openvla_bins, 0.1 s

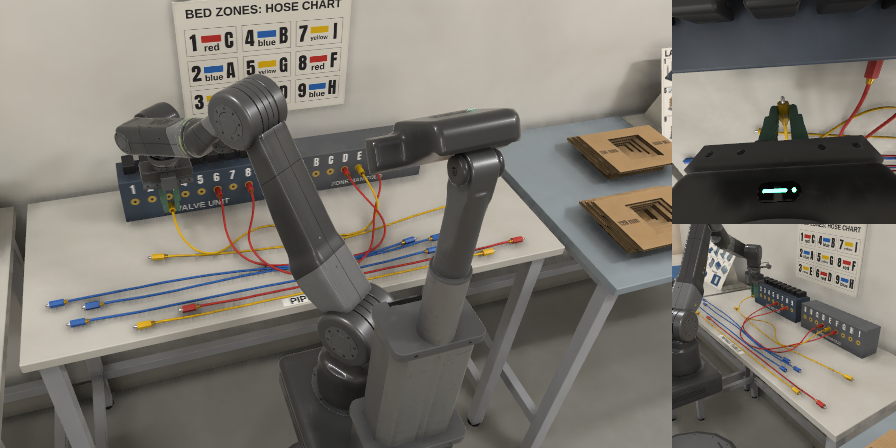R -389 -44 1443, -6 76 65, 93 -19 30, 15. Base. Camera 1006, 6 -76 -65

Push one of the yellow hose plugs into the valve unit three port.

126 127 135 128 129 129 0 128 128 128
